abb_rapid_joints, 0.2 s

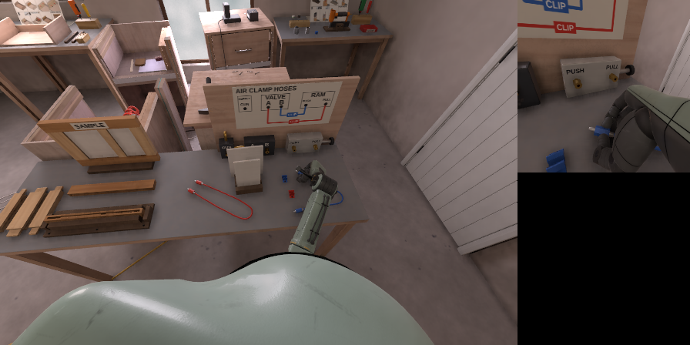R joints -2 13 89 19 -58 18, 699 131 810, 10 50 -86, 99 -16 3, 2, tips 22 40 128, 25 69 130, 8 53 77, -14 50 69. Torso joints 629. Base. Head 28 53. Camera 95 35 1601, 53 28 -80, 47 -88 0
MoveAbsJ [-2.3,13.3,89.1,19.2,-58.0,18.0], vmax, fine, tool0;
g_MoveTo 1.6;
Set_thumb [21.8,40.2,127.9];
Set_index [24.8,68.5,130.2];
Set_middle [8.3,53.2,76.6];
Set_ring [-13.6,49.8,68.8];
Set_torso [628.9];
Set_base [0.0,0.0,0.0];
Set_head [28.4,53.3];

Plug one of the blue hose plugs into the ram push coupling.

MoveAbsJ [-7.3,13.2,93.0,4.6,-60.0,34.8], vmax, fine, tool0;
g_MoveTo 0.0;
Set_thumb [23.8,53.6,121.9];
Set_index [26.6,55.5,123.2];
Set_middle [8.3,53.7,74.7];
Set_ring [-13.6,50.4,66.7];
